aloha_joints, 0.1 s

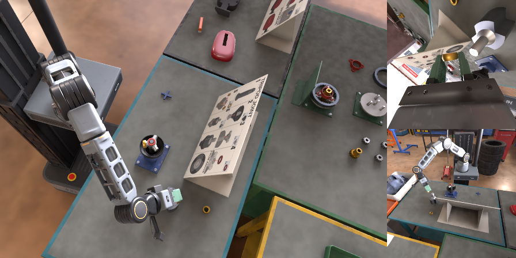R joints 45 45 78 51 68 -9, 546 -290 177, 51 51 -69, -67 -27 -69, 29. Torso joints 524. Base. Camera 582 -511 1150, -3 44 -90, 97 24 9
[0.780, 0.793, 1.360, 0.893, 1.181, -0.150, 0.31, 0.524, 0.000, 0.000, 0.000]

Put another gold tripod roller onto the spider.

[0.765, 0.788, 1.352, 0.846, 1.207, -0.267, 0.00, 0.524, 0.000, 0.000, 0.000]
